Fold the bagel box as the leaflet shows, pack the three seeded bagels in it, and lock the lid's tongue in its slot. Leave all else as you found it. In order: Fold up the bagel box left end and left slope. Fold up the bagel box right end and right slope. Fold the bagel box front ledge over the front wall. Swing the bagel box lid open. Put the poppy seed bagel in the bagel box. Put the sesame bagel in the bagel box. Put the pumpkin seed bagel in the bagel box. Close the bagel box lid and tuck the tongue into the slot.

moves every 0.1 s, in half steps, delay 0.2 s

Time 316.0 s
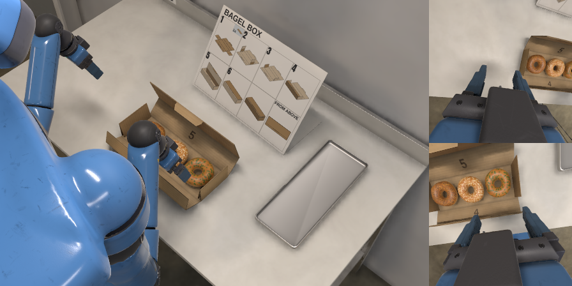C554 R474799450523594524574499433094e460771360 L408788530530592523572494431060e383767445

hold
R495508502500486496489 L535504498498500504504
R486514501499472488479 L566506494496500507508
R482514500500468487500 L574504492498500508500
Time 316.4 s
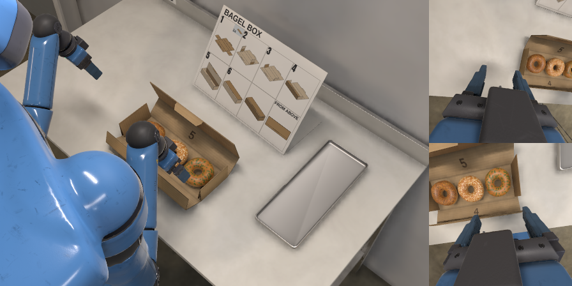C554 R473799450523594525575499434094e460771360 L409788530530593523572494431060e383767445

R480514499500468487468 L574504492498498508512
R482514500501468485500 L576506493496498507500
R481514501500468487472 L580508495496500507504
R481514501500468487500 L579508497496500507500
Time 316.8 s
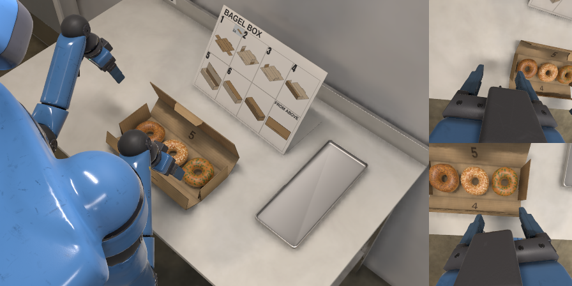C554 R469803450526591531588490454072e459771356 L426789528524595521573497432072e389766446

R482514500500468487490 L577506496496500507504
R480516499500468487500 L578504494496500507500
R482514500500468487489 L577504491496500507500
R482514500500468487500 L572508488496500507500
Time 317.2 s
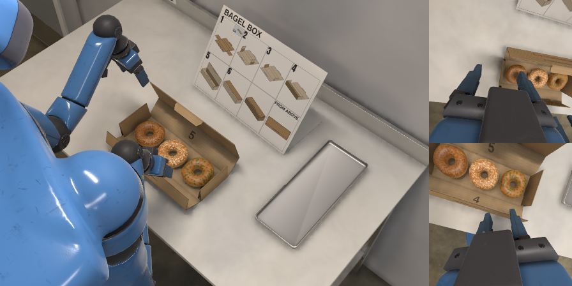C554 R465806450527589538595480477041e459772351 L443791528518597518573499432080e397763450

R479516500500468487495 L567510484495500504500
R479518505500468487500 L567510481495500504500
R478520507500468487494 L567510481495500504500
R477520508499468488500 L567510481496500503500
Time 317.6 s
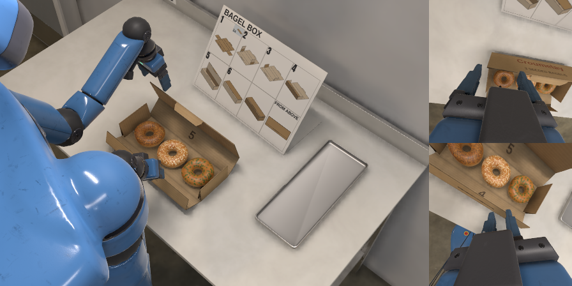C554 R461810451526586545595470501025e460772347 L459793525513598515573500432080e406759454

R476518507499468488494 L567510481495500502500
R476518507500468487500 L565510480494500503500
R477520506500468487496 L563514479495500504500
R478520507500468487500 L556528475495500504500
